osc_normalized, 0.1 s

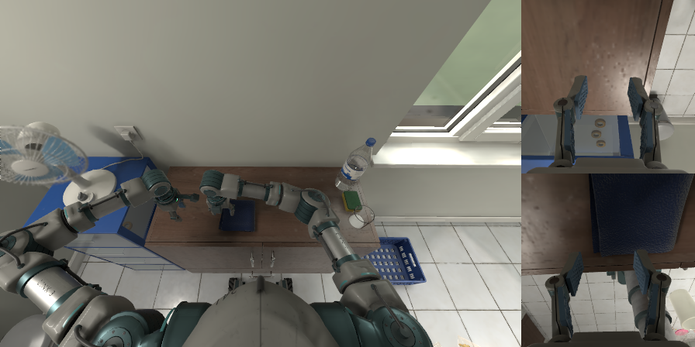R 409 153 915, 0 0 -100, -2 -100 0, 60. L 404 323 922, 0 0 -100, -100 3 0, 48. Base. Head 0 55. Camera 81 5 1658, 57 0 -82, 0 -100 0

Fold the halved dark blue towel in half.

[-0.077, -0.019, 0.050, 0.000, 0.000, 0.000, -0.25, 0.000, 0.000, 0.000, 0.000, 0.000, 0.000, 0.01, 0.000, 0.000, 0.000, 0.000, 0.000]
